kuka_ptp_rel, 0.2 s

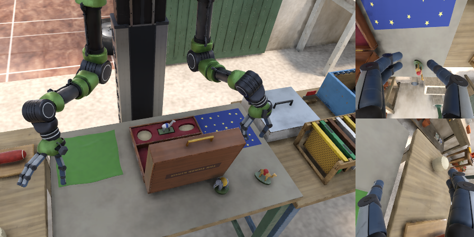R joints 37 -3 110 21 -96 16, 499 -468 114, 68 -36 -64, 26 -70 66, 126, tips 0 -75 146, 12 74 147, -12 74 147. L joints 7 -1 115 -33 -90 -108, 502 319 129, 23 -7 -97, 15 99 -3, 50, tips 0 34 146, 12 -33 147, -12 -33 147. Torso joints 694. Base. Camera 1124 -291 985, -65 28 -71, 32 94 9

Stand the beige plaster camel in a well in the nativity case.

L: PTP_REL {A1 -0.42, A2 4.44, A3 -5.32, A4 -1.88, A5 -3.73, A6 5.54}
